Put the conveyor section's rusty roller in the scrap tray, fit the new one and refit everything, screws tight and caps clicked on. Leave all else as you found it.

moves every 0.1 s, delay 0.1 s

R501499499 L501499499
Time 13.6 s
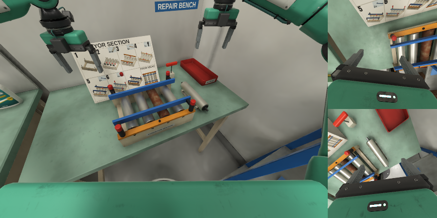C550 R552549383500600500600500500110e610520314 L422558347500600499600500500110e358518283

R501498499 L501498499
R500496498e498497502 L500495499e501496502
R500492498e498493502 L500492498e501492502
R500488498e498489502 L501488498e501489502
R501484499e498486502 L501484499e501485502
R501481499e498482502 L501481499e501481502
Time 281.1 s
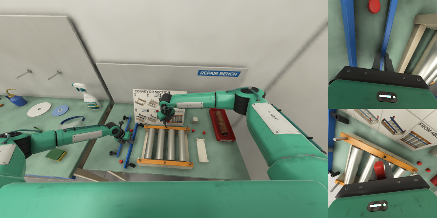C550 R503666359500600501584500554015e586580329 L439701336536593497593463493011e361597286

R508501501
R503503500
R501504499
R501504499
R501505499
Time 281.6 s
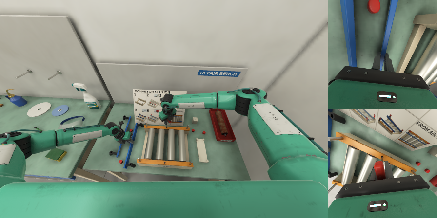C550 R506668360500600500584500554015e588581328 L439701336536593497593463493011e361597286

R501506499
R501504499
hold
hold
R501501499500524500500
R502500499500548500500
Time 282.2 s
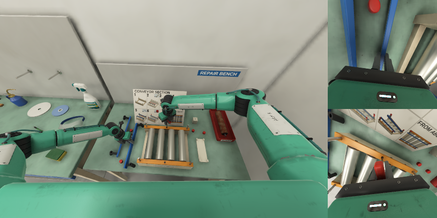C550 R506669360500600500584500554015e587582328 L439701336536593497593463493011e361597287

R502500499500559500500
R502500499500560501500
R502500499500560501500
R502500499500560500500e501508497
R502500499500560500500
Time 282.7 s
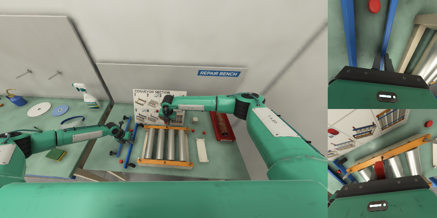C550 R506669360500600500591500459015e588587326 L439701336536593497593463493011e361597287

R502500499500559500500
R502500499500559500500
R502500499500559500500
R501500499500559500500
R501500498500559500500
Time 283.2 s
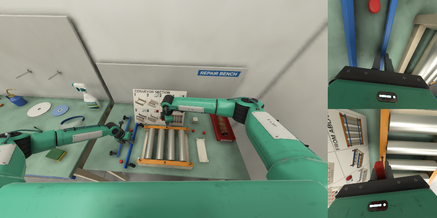C550 R506669360500600500505500400015e589592324 L439701336536593497593463493011e361597287

R501500498500560500500
R501500498500560500500
R501500499500560500500
R500500499500560500500
R500500499500559500500
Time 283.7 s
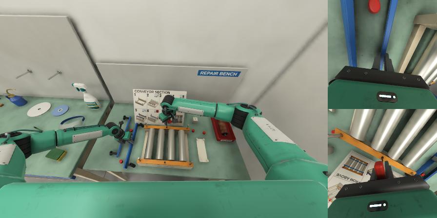C550 R506669360500600500413500450015e589599321 L439701336536593497593463493011e361597286

R500500499500559501500
R500500499500560501500
R500500499500561500500
R500500500500561500500
R500500500500561501500
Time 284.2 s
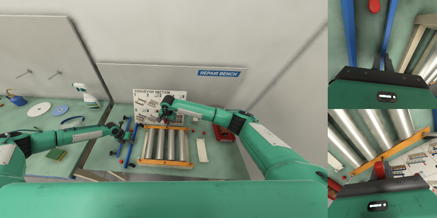C550 R505670359500600500415500552015e588607317 L439701336536593497593463493011e361597286

R500500500500562501500
R500500500500558501500
R500500500500538501500
R500500500500516500500
hold
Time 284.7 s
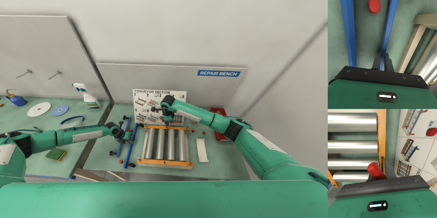C550 R505670360500600500492500600024e586615313 L439701336536593497593464493011e361597287

hold
R500499500500498500500 L501490499
R500499500500493500500 L501480499e495489501
R500499500500489501500 L501468500e492483500
R501498500500489501500 L501459499e490480498
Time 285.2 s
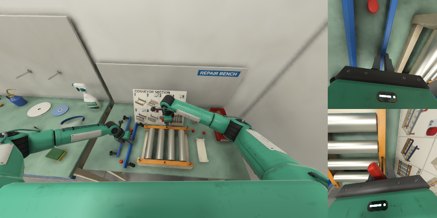C550 R505670360500600500488500599023e585614313 L439697336536593497593464493011e360595286

R502492500501493500500 L501455499
R502486501 L502455499
R504483502 L502458498500501500500
R506482502501502501500 L503461497
R508483504501503501500 L504472497501501500500
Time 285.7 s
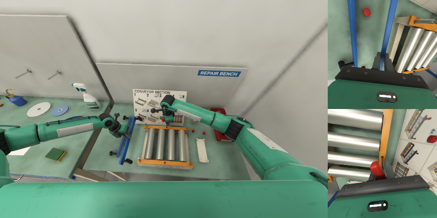C550 R506669359500600500476500597019e587613313 L439676336536593497593464492011e354585283

R512483506501504500500 L504483497501502500500
R518484509501505500500 L505486496501503501500
R526484513501506500500 L507484496501503501500
R540486520501508499500 L510487496502504501500
R555488527501510499500 L513493495503506502500e504497508
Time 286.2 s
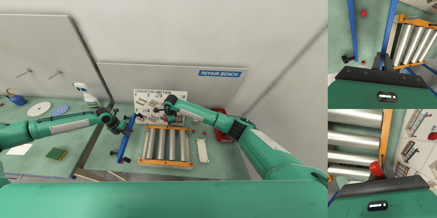C550 R510669360499600499477501597021e592613312 L441665335536593497593464488011e354581283

R564489530501510501500 L525494491505513503500
R568486532501511501500 L535493486507519505500
R564491527500511501500 L542491481508525506500
R552506520499509500500 L541492480508528507500
R546505521500508500500 L539492480508531507500e530504536
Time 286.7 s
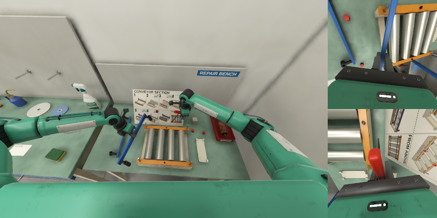C550 R536668373499600500491500600015e603609309 L452662330528596498588473460011e357582291

R546504521500507500500e515491497 L540492480508531506500e535502539
R547505520500506500500 L543490479507531506500e540501539
R545504518501505500500 L546490479506531507500e546500540
R535503513501504500500 L547490478505531507500e551499539
R524501508501503500500 L545490479505530507500e554498536
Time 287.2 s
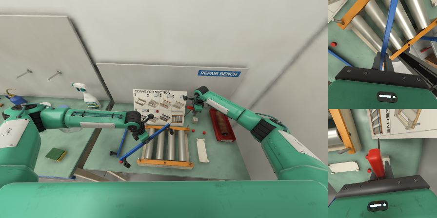C550 R561671384499600500503500600015e612605306 L475658320515599498552491415011e377583310

R510499503 L540490480504529506500e555496531
R502498500 L536492482502527506500e554493527
R498498499500500499500 L530496485501522505500
L524502487501518504500
L515509491501512502500
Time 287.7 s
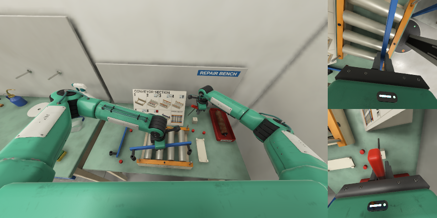C550 R567672386500600500506500600015e613604305 L495655311502600500504499400011e405581326

L507513495500506501500
L501509497500502500500
L499502499
hold
hold
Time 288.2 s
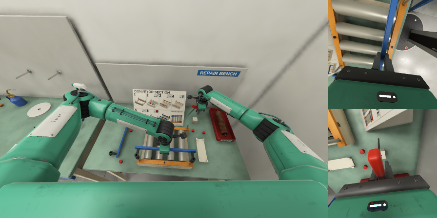C550 R567672386500600500506500600015e613604306 L500659308500600500493500400011e412583327

hold
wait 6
R498498499 L498499498
hold
L498499499
hold
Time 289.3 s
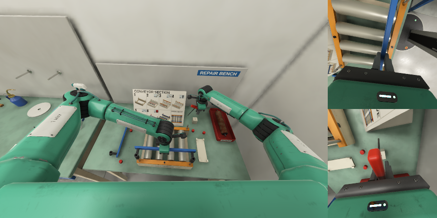C550 R567672386500600500506500600015e613604306 L499659308500600500493500400011e411583327

hold
R507498497500500494500 L500504499
R514498496499500487500 L500509499
R519498496499500483500 L500511498
R519499495498500482500 L499510499
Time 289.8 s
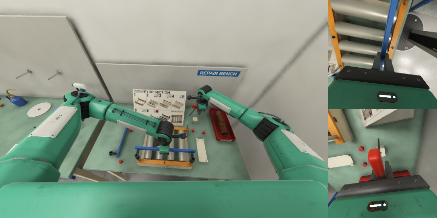C550 R570672386509600500506500600015e612603307 L499661309500600500493500400011e411584327

R519498495499500482500 L499514499
R517497496499500484500 L499519499
R510497497499500490500 L499524499
R503498499500500496500 L499524499
L499519499
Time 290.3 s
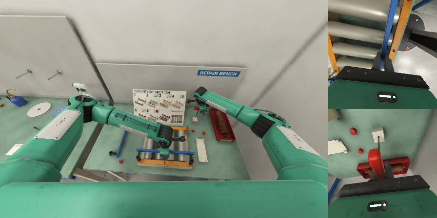C550 R579671384536593497506500600015e610601310 L500671309500600500493500400011e412590326

L499511499
L499504499
hold
hold
L499499499
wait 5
R499503499
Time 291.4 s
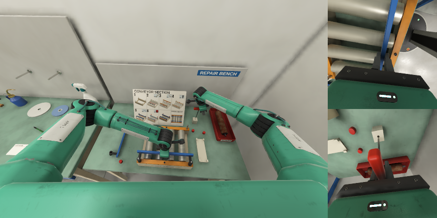C550 R579672384536593498506500600015e610601310 L500677308500600500493500400011e413593324

R499508498
R499511498
R500509499
R500508499
R499507499
